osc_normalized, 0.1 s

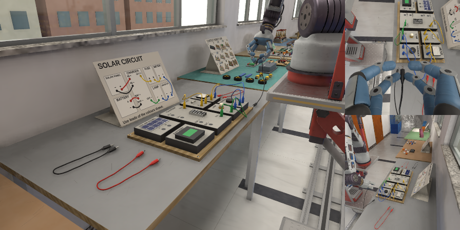R 462 -333 244, 5 59 -81, 100 0 6, 22, tips 18 -20 130, 18 18 128, -18 11 145, -18 -12 146. Base. Camera 132 953 451, 50 -78 -37, -84 -54 -1

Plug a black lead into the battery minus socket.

[-0.005, 0.030, 0.084, -0.057, -0.001, 0.040, 0.65, 0.000, 0.000, 0.000, 0.000, 0.000, 0.000, 0.000, 0.000, 0.000, 0.000, 0.000, 0.000, 0.000, 0.000, 0.000]
